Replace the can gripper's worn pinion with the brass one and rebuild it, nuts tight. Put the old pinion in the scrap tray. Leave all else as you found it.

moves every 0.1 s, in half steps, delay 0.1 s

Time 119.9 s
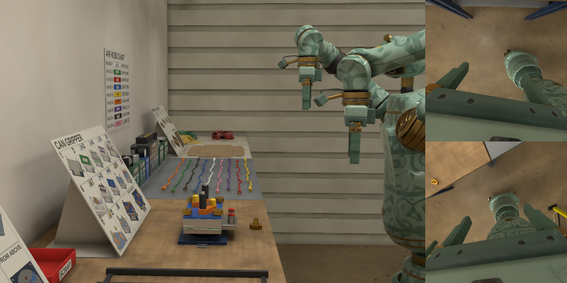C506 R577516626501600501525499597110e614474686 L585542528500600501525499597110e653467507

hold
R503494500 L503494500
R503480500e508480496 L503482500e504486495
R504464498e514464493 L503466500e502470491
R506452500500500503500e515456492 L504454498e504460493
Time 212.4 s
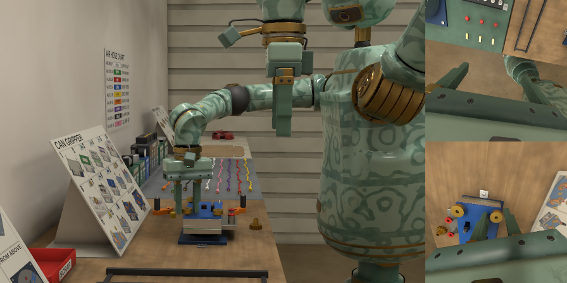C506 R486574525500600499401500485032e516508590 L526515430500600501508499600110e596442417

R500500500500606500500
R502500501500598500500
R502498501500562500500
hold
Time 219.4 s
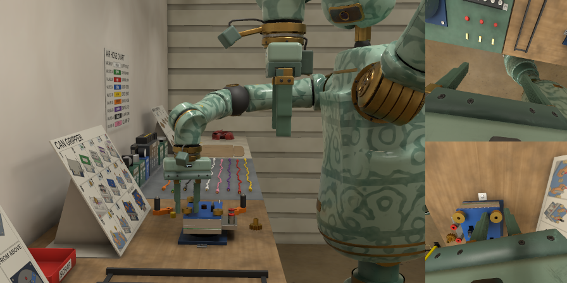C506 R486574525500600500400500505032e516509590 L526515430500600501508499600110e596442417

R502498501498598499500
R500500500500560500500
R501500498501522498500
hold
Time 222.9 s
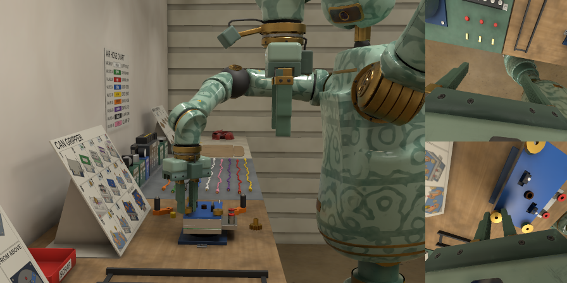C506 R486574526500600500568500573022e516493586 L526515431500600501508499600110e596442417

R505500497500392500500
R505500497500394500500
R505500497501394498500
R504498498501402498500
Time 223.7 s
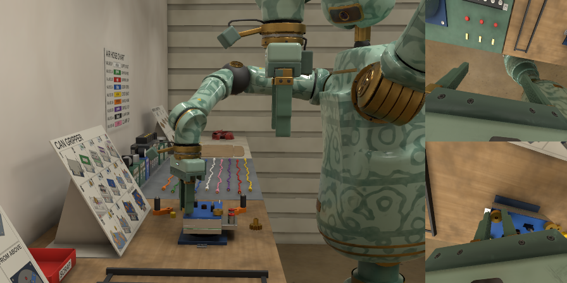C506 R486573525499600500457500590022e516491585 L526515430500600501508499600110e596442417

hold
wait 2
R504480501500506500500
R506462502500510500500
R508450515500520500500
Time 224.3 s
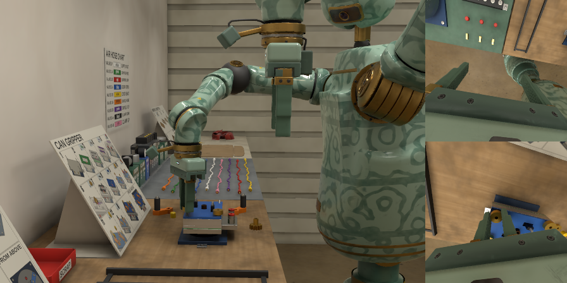C506 R486570525499600500459500591022e517488586 L526515430500600501508499600110e596442417

R514454530500528497500
R520478554500534497500
R530508573500536500500
R534522581500536500500
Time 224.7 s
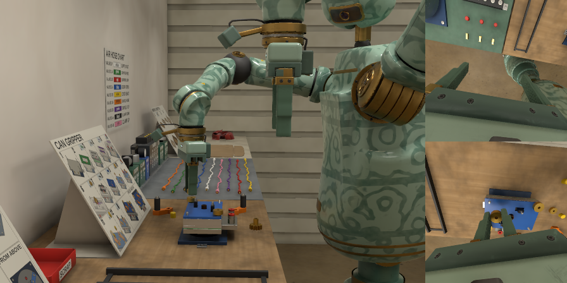C506 R490564534500600500480500598022e518484598 L526516430500600501508499600110e596442417

R534522581500536500500e513512581
R534524581501536498500e517514579
R535524582501536498500e522508576
R535524582501536498500e526508574
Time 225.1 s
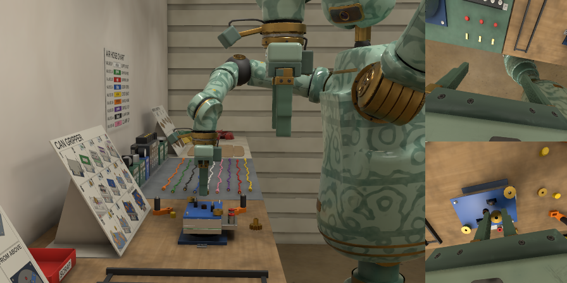C506 R498569552499600500508500600022e522486616 L526515431500600501508499600110e596442417

R535524582500536500500e530508570
R534524581500536500500
R534524581500536500500
R532532574501536498500
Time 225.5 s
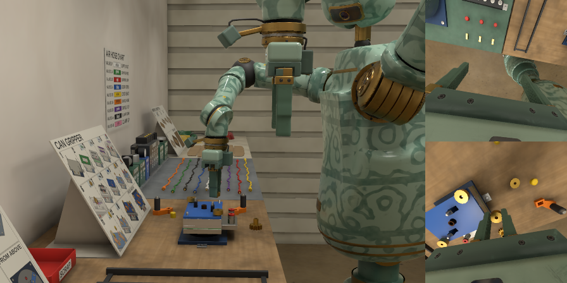C506 R505575569499600500535501594022e530488632 L526515431500600501508499600110e596442416

R527542564501536498500
R516560540500532500500
R507570516500524500500
R502554504500514500500
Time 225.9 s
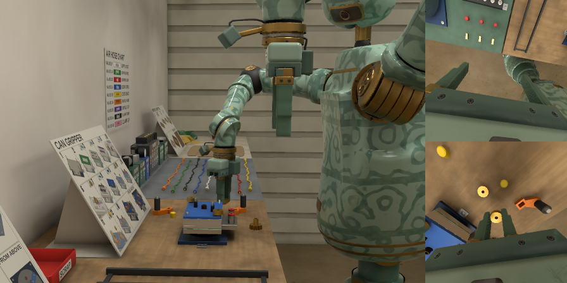C506 R510586581500600500558500582022e534496638 L526515431500600501508499600110e596442417

R500532500
R500514500500502500500
R501506498
hold
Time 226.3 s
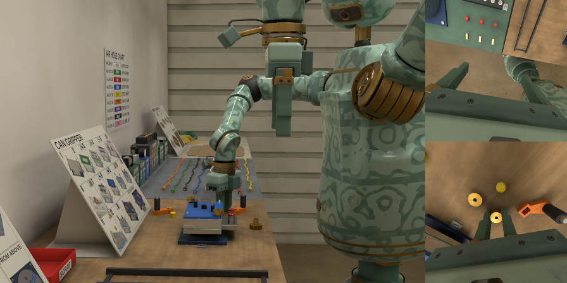C506 R510593581500600500561500579022e533499638 L526515431500600501508499600110e596442417

R500500500500500500514
R500500500500500500511
hold
hold
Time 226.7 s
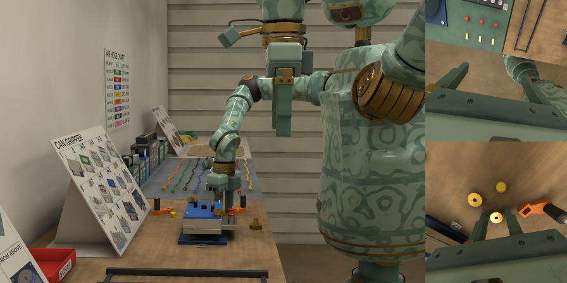C506 R510593581500600500561500579033e533499638 L526515431500600501508499600110e596442417

hold
hold
R500484500500502500500
R497466497500506500500
R486454483500516500500
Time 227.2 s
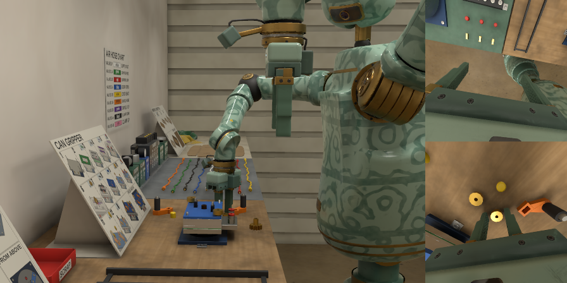C506 R510589581500600500563500578033e534497638 L526515431500600501508499600110e596442417

R471448466500528500500
R462446455500532500500
R457448451500534500500
R456450450500534500500
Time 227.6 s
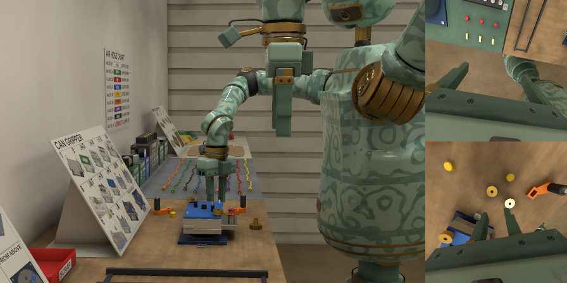C506 R502578572500600500579500561033e529493632 L526515430500600501508499600110e596442417

R459452450497534500500
R457450451497534500500
R457452451500534500500
R464468456500532500500
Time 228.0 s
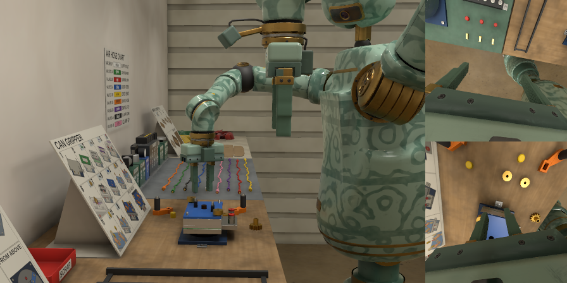C506 R492567561500600500592500538033e524489622 L526515431500600501508499600110e596442417

R470488464499530502500
R481518479499524502500
R492542494500518500500
R499544502500510500500
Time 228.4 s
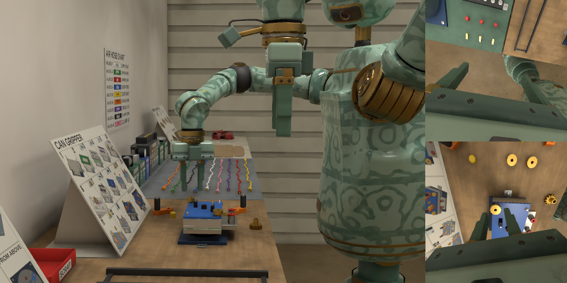C506 R488570556500600500598500520033e521492616 L526515431500600501508499600110e596442417

R502530501499510502500
R502514501499540502500
R500504500500574500500
R500500500500592500500
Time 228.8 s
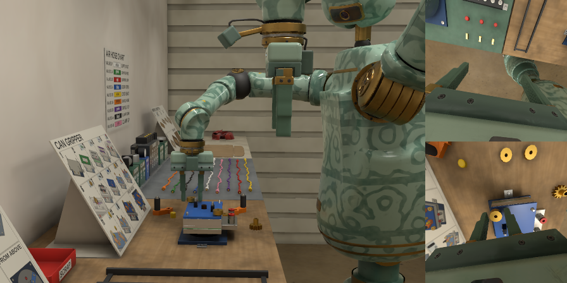C506 R488575556500600500599500489033e521496616 L526515431500600501508499600110e596442417

R502500501500594500500
R502498501500594500500
R501500498500596500500
R501500498499594502500
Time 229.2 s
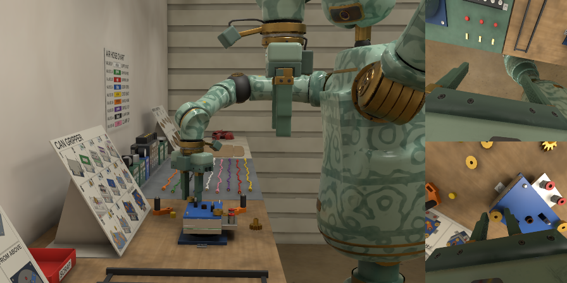C506 R488575556500600500567500426033e521499617 L526515431500600501508499600110e596442417

R500498500500594500500
R500498500498594499500
R501500498498594499500
R500500500500594500500
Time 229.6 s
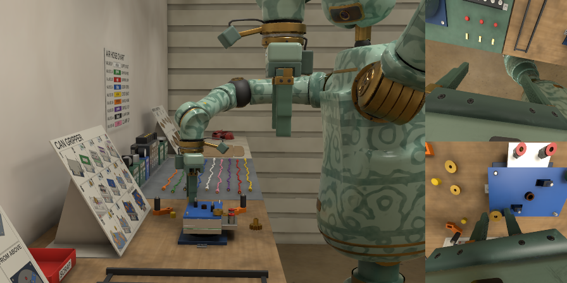C506 R488575556500600500501500400033e522503618 L526515431500600501508499600110e596442417

R500500500500596500500
R502500501500594500500
R500500500500588500500
R500500500500554500500
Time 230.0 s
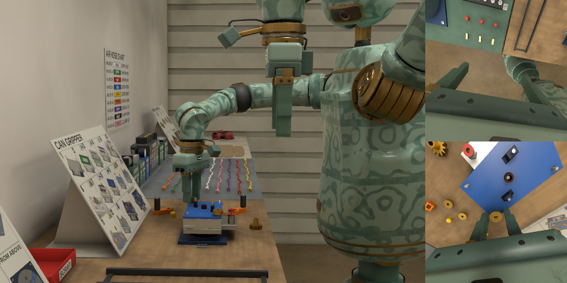C506 R487575556500600500436500423033e522507618 L526515431500600501508499600110e596442417

R500500500500518500500
hold
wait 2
R503498500500500500500
R503500500500500500467
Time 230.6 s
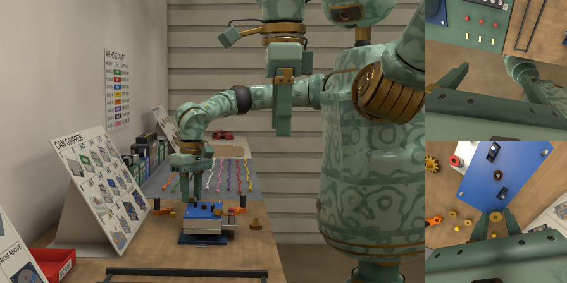C506 R487575556500600500430500429033e522508618 L526515431500600501508499600110e596442417

R502500501
hold
hold
R500500500500492500500
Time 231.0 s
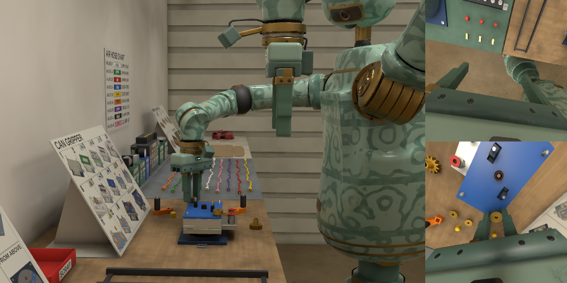C506 R488575556500600500430500429024e522508618 L526515430500600501508499600110e596442417

R500500500500458500500
R500500500500420500500
R500500500502400501500
R500500500502398501500
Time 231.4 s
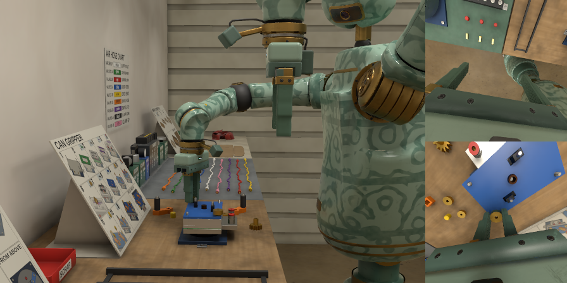C506 R488575556500600500474500403024e522505618 L526515431500600501508499600110e596442417

R500500500502398501500
R500500500502398501500
R500500500502398501500
R500500500502398501500
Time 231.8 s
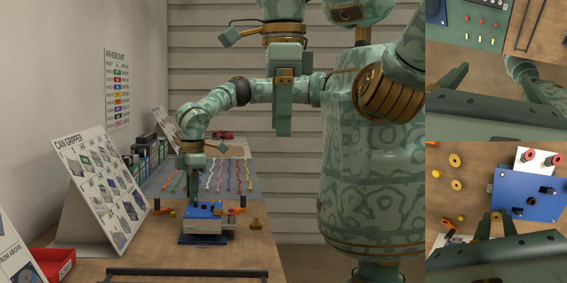C506 R488575556500600500549500413024e521500617 L526515431500600501508499600110e596442417

R501500498502398501500
R501500498502398501500
R501500498502400501500
R501500498502400501500
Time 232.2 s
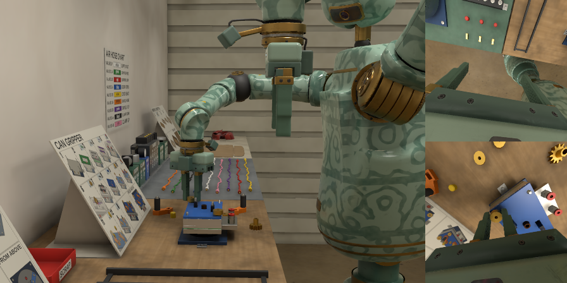C506 R488575556500600500596500472024e521496616 L526515431500600501508499600110e596442417

R501500498502398501500
R501500498502398501500
R501500498502398501500
R501500498502398501500
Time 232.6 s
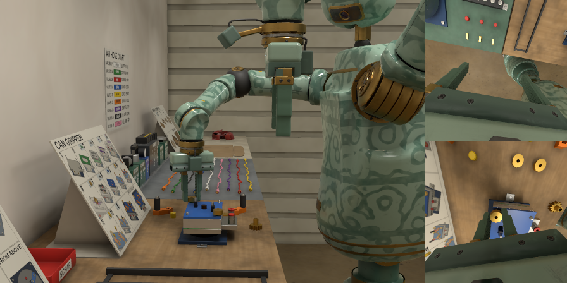C506 R487575556500600500588500547024e521493615 L526515431500600501508499600110e596442417

R501500498500398500500
R501500498500400500500
R503500500500398500500
R503500500502398501500
